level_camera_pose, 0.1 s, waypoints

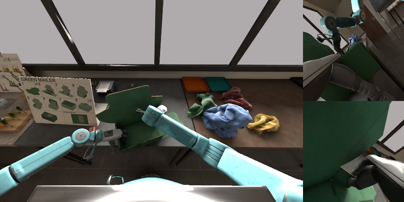R 47 543 344, -4 99 11, 63 -6 78, 0, tips 15 39 124, 22 51 126, 4 54 125. L -156 592 226, 38 92 14, -86 40 -32, 54, tips 61 32 105, 20 -36 109, 5 -37 105. Base. Head 0 49. Camera 1453, 0 75 66, 100 0 0
R512636336496599511563494578000t500500500i500500500m500500500 L461648306538592514414540468054t500500500i500500500m500500500 B500500500 E500500

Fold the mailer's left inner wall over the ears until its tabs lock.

R512636336496599510563495578000i500504501m500502500 L461650306537592514414540468051t499501500i500501499m500505494 E501500
